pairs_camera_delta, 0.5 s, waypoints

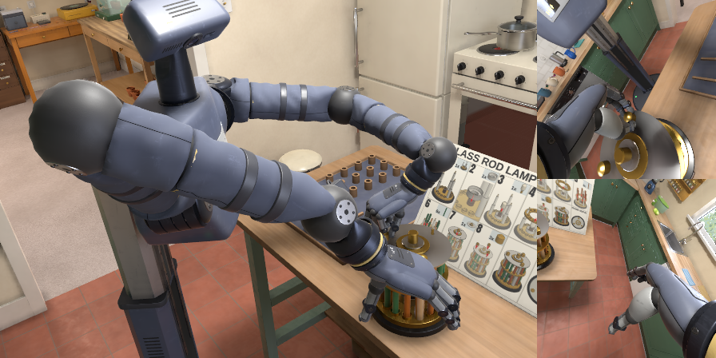R 201 196 734, 11 86 49, 99 -8 -8, 96, tips 15 -12 123, 21 106 124, 4 106 125, -13 107 122, -28 104 102. L 261 122 1126, 11 87 49, 99 -9 -5, 12, tips 15 -32 124, 24 -59 125, 5 -59 125, -10 -42 56, -22 -41 51. Base. Camera 892, -11 -86 -49

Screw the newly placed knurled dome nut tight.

R: position x=+0 y=+0 z=+0 | L: position x=+0 y=-1 z=+0 rotation rx=+2.8 ry=+18.6 rz=+10.4 grip=-12 thumb thumb_x=+0 thumb_y=-17 thumb_z=-6 index index_x=-2 index_y=+7 index_z=-3 middle middle_x=+0 middle_y=+7 middle_z=-4 ring ring_x=+0 ring_y=+0 ring_z=+0 little little_x=+0 little_y=+0 little_z=+0 | base forward=+0 left=+0 turn_left=+0.0
